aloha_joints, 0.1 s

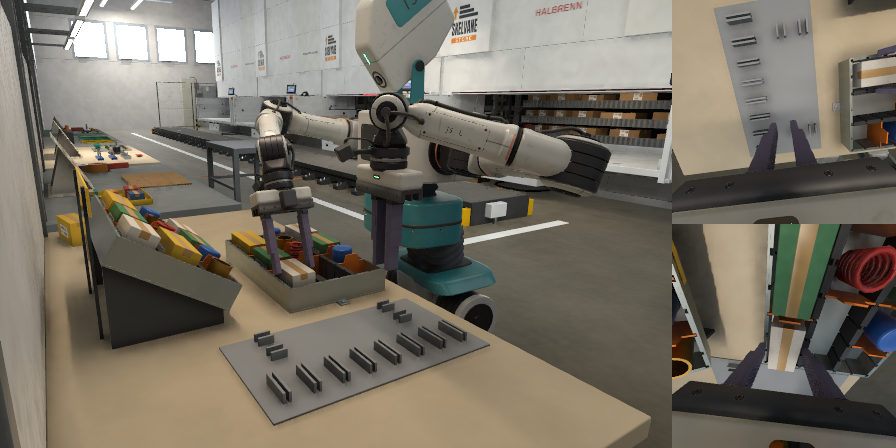R joints 103 0 -105 79 -65 58 -25, 435 154 918, -4 37 -93, -99 -12 0, 67. L joints 100 83 -82 123 101 -105 -132, 337 372 987, 0 0 -100, 12 -99 0, 24. Torso joints 329. Base. Camera 747 1058 1259, -40 -88 -25, -91 41 1
[1.747, 1.451, -1.428, 2.139, 1.763, -1.825, -2.308, 0.19, 1.791, 0.001, -1.837, 1.377, -1.137, 1.006, -0.437, 0.52, 0.329, 0.000, 0.000, 0.000]

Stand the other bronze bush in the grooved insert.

[1.747, 1.451, -1.428, 2.139, 1.763, -1.825, -2.307, 0.19, 1.826, 0.006, -1.805, 1.372, -1.110, 1.050, -0.437, 0.52, 0.329, 0.000, 0.000, 0.000]
